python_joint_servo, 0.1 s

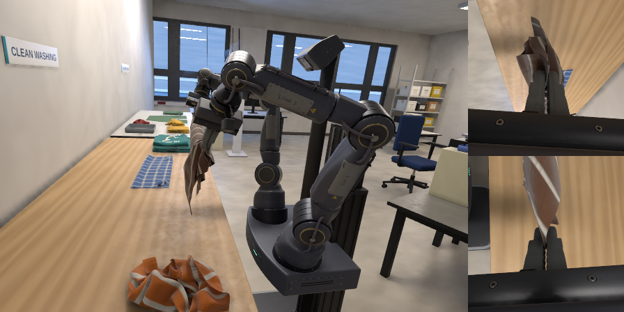R joints 30 -2 19 74 18 99 76, 388 -268 1143, 20 57 -79, 97 1 25, 2. L joints -21 -4 -6 80 6 88 -80, 385 162 1151, 23 -50 -84, 97 1 26, 3. Torso joints 377. Base. Camera 455 839 1318, -21 -94 -28, -98 19 7
right.servo_j([0.525, -0.033, 0.339, 1.283, 0.320, 1.722, 1.334])
right.gripper.move(0.002)
left.servo_j([-0.369, -0.065, -0.098, 1.400, 0.106, 1.531, -1.393])
left.gripper.move(0.003)
torso.move(0.377)
base.move(0.000, 0.000, 0.000)

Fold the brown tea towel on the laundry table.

right.servo_j([0.526, -0.033, 0.338, 1.282, 0.321, 1.722, 1.333])
right.gripper.move(0.000)
left.servo_j([-0.369, -0.065, -0.098, 1.398, 0.105, 1.532, -1.394])
left.gripper.move(0.000)
